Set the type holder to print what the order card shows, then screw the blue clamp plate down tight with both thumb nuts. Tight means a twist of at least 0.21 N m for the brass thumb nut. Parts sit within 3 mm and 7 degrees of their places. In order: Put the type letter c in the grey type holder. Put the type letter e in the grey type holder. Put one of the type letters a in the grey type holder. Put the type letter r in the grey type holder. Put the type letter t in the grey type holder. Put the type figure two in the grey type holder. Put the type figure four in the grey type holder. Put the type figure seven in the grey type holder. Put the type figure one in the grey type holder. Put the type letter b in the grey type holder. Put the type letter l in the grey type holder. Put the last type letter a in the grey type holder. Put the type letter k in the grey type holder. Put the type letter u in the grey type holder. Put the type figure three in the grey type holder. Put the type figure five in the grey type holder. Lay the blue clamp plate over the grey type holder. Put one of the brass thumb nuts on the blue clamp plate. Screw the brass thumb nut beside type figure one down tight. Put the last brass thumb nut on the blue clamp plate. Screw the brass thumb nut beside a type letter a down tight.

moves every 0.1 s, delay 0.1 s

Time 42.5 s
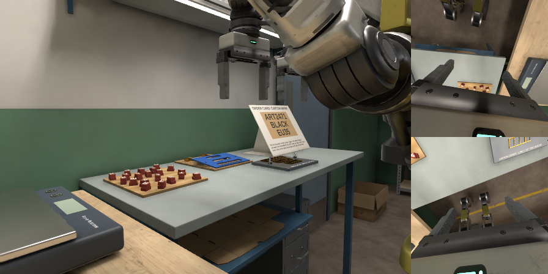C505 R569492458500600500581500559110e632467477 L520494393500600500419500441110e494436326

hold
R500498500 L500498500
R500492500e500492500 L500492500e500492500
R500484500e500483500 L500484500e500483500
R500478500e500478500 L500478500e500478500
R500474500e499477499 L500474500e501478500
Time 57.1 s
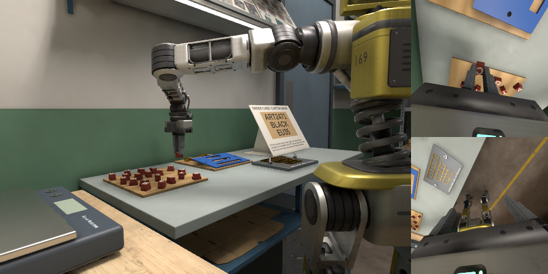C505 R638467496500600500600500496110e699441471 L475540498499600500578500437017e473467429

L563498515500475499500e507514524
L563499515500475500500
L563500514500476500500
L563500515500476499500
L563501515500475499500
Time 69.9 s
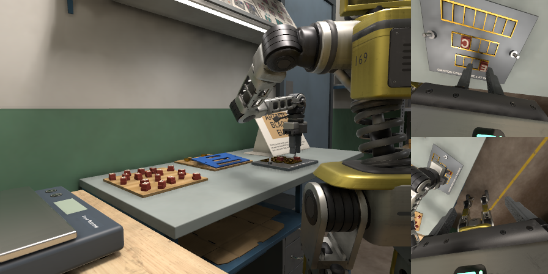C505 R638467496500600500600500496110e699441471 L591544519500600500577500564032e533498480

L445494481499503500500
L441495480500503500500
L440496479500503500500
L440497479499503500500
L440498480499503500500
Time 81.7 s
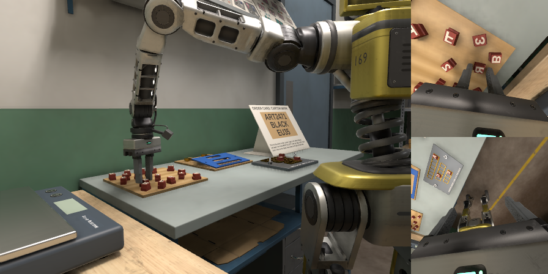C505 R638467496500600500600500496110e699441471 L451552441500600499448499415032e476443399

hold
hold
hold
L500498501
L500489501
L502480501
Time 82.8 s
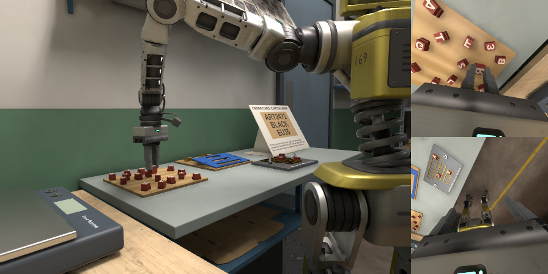C505 R638467496500600500600500496110e699441471 L459542447500600499455499411019e478438398

L551497540501486500500
L552499540501486499500
L552499540500485499500
L551499540500485500500
L551499540500485500500
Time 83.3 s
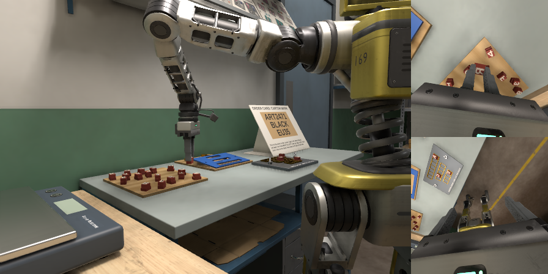C505 R638467496500600500600500496110e699441471 L487540468500600499479499402019e474446409

L551500541500485500500
L551500541501486500500
L551500540501486500500
L551500540500486500500e518543552
L552501540500486500500
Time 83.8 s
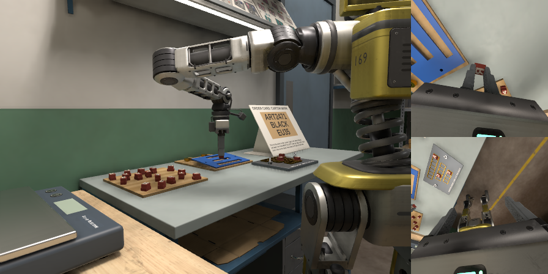C505 R638467496500600500600500496110e699441471 L515540490500600499506499400019e474472432

L552501540501486500500
L552501539501486500500
L552501540501486500500
L552502540500486500500
L552502540500486500500
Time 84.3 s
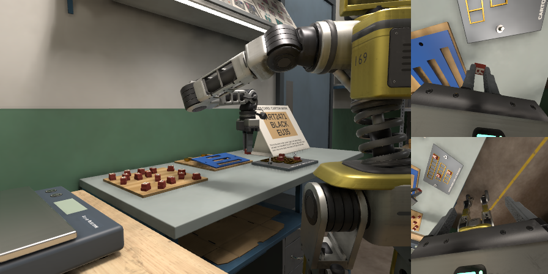C505 R638467496500600500600500496110e699441471 L544540511500600499533499405019e493489460

L551502540501486500500
L551502539502486500500
L549503538501487500500
L545503535501488500500
L533503527501491500500
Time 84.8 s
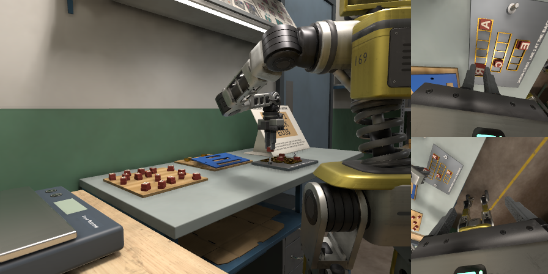C505 R638467496500600500600500496110e699441471 L572542532499600499556499417019e523491480

L520503517501494500500
L509502508501497499500
L503501503
hold
hold
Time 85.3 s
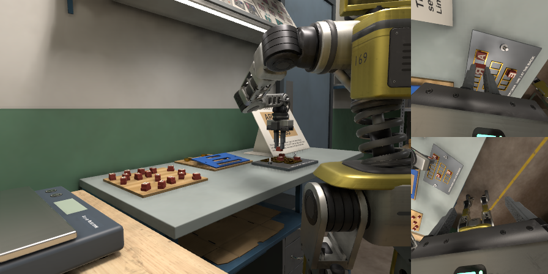C505 R638467496500600500600500496110e699441471 L582543540500600499565500424019e537489485

L500508500501500500500
L500515500
L500516500
L500514500
L500511500
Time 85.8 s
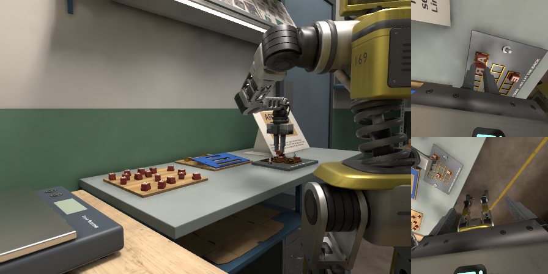C505 R638467496500600500600500496110e699441471 L582548541500600500565500424019e538491484

L500508500
L500506500
hold
hold
hold
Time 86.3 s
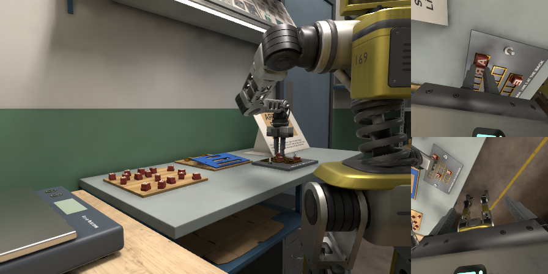C505 R638467495500600500600500496110e699441471 L582550540500600500565500424019e538492484

hold
hold
L500501501500500500514
L500501501500500500513
hold
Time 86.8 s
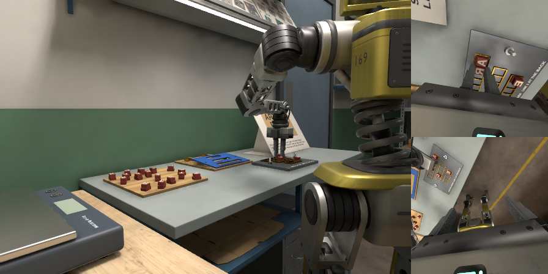C505 R638467496500600500600500496110e699441471 L582551541500600500565500424032e539492484

L500500500
L500494499
L500484500
L496480497500497500500
L488485490500492500500
